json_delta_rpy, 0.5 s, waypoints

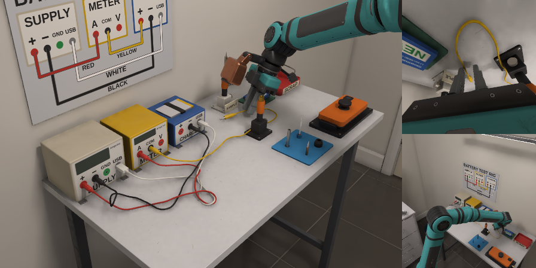R 679 -333 27, 27 30 -91, -73 68 0, 20. Camera 320 771 658, 36 -77 -53, -90 -43 1

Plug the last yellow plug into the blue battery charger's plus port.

{"arm": {"position": {"x": 36.8, "y": 31.9, "z": 23.3}, "rotation": {"roll": -0.1, "pitch": -0.2, "yaw": -9.2}}}
